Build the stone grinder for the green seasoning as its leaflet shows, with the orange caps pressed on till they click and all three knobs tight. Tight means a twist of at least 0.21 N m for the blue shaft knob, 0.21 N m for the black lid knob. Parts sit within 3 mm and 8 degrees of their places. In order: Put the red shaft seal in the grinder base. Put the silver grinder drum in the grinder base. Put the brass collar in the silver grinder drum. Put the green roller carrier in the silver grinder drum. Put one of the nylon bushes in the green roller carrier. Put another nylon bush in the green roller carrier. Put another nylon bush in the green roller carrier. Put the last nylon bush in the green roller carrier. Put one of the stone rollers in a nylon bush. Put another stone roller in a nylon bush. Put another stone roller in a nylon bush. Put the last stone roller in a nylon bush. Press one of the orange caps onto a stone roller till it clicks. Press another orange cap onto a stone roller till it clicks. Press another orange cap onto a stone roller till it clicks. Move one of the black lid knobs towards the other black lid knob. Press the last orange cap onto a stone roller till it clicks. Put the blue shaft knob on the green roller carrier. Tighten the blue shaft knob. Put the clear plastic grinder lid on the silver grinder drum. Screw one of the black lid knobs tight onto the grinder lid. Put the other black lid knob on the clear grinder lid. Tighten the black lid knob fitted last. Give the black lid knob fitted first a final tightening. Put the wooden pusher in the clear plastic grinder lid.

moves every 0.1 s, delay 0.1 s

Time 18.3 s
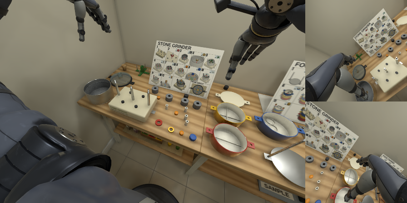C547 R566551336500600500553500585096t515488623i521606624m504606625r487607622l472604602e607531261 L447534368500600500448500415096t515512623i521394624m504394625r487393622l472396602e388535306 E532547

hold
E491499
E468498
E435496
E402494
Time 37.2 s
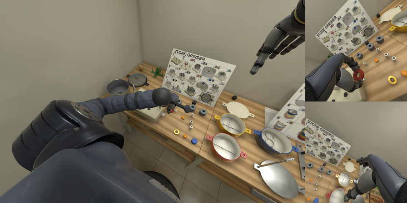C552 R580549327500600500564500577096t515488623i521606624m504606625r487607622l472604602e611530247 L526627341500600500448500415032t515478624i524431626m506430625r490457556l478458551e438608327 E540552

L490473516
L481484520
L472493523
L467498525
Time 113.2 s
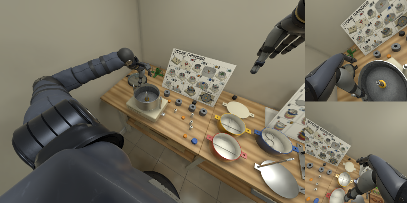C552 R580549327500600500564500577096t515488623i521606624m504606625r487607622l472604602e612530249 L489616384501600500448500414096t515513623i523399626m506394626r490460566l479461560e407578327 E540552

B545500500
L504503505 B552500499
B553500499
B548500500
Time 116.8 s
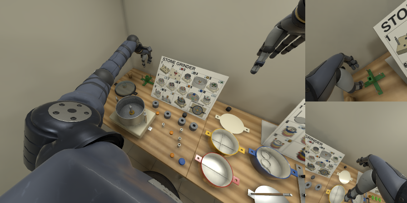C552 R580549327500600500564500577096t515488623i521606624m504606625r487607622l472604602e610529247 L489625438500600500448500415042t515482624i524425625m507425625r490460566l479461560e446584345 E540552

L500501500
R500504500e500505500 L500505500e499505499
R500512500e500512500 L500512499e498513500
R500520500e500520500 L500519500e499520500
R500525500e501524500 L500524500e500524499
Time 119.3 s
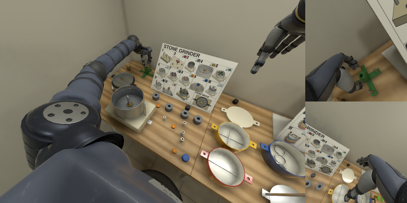C552 R580549327500600500564500577096t515488623i521606624m504606625r487607622l472604602e610529247 L488625438500600500448500415042t515482624i524425625m507425625r490460566l479461560e440575347 E540552

Le496487502
Le497488502
hold
hold
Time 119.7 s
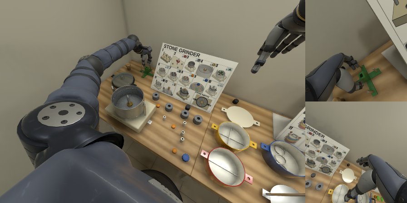C552 R580548327500600500564500577096t515488623i521606624m504606625r487607622l472604602e610529247 L489624438500600500448500415042t515482624i524425625m507425625r490460566l479461560e439570348 E540552

hold
L501502500
L501504500
L501506501
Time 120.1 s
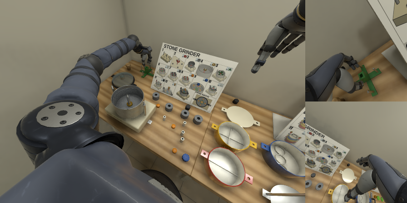C552 R580548327500600500564500577096t515488623i521606624m504606625r487607622l472604602e610529247 L489625438500600500448500415042t515482624i524425625m507425625r490460566l479461560e439570348 E540552

L500508501
L500510501
L500512501
L501513500
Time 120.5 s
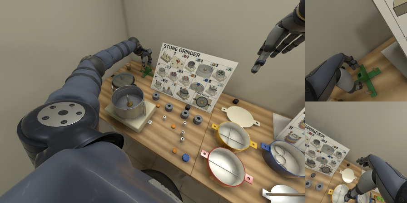C552 R580548327500600500564500577096t515488623i521606624m504606625r487607622l472604602e610529247 L489628438500600500448500415042t515482624i524425625m507425625r490460566l479461560e440571348 E540552

L501513500
L500511500
L500509500
L500507499
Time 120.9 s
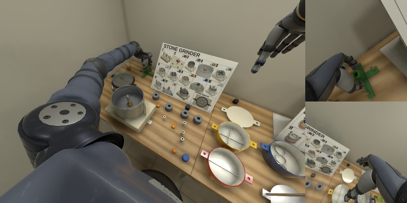C552 R580548327500600500564500577096t515488623i521606624m504606625r487607622l472604602e610529247 L489634438500600500448500415042t515482624i524425625m507425625r490460566l479461560e442573348 E540552

L500505499
L500502500
hold
hold
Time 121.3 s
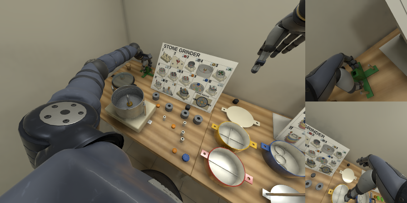C552 R580548327500600500564500577096t515488623i521606624m504606625r487607622l472604602e610529247 L489636438500600500448500415042t515482624i524425625m507425625r490460566l479461560e443574348 E540552

hold
Lt500495500i500505500m500505500
hold
Lt500495500i500505500m500505500
Lt500496500i500505500m500505500
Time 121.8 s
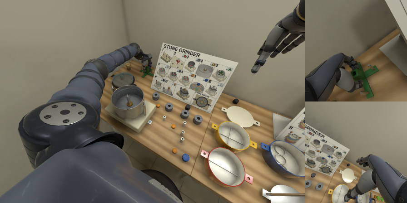C552 R580548327500600500564500577096t515488623i521606624m504606625r487607622l472604602e610529247 L489636438500600500448500415032t515477624i524430625m507430625r490460566l479461560e443574348 E540552

Lt500497500i500505500m500505500
Lt500497500i500505500m500505500
Lt500496500i500505500m500505500
Lt500496500i500505500m500505500
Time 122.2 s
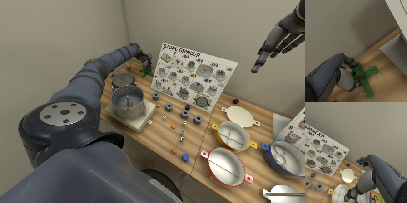C552 R580548327500600500564500577096t515488623i521606624m504606625r487607622l472604602e610529247 L489636438500600500448500415024t515474624i524435625m507435625r490460566l479461560e443574348 E540552

Lt500499500i500505500m500502500
Lt500495499i500502499m499502499r500500499
Lt501486496i499505498m499506497r500500497l500500498
Lt502478493i498509497m499509496l501500497
